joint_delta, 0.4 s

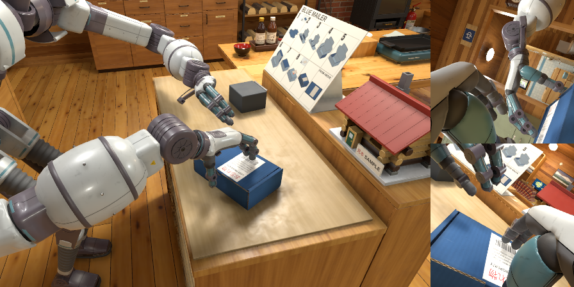R joints 54 61 -26 116 68 -46 -3, 710 -271 861, 24 19 -95, 76 58 31, 110, tips 21 -7 154, 30 123 155, 6 123 154. L joints 88 40 -76 112 -9 -1 39, 700 -134 934, 62 -62 -48, 19 71 -68, 40, tips 21 -27 154, 30 -88 155, 5 -88 154. Torso joints 383. Base. Camera 675 -920 1388, -1 82 -57, 100 0 -1

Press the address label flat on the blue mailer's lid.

R498488493492487505497501t500501500i499500500m500500500 L500500500500500501500500t500500500i500499500m500500500 B500500500
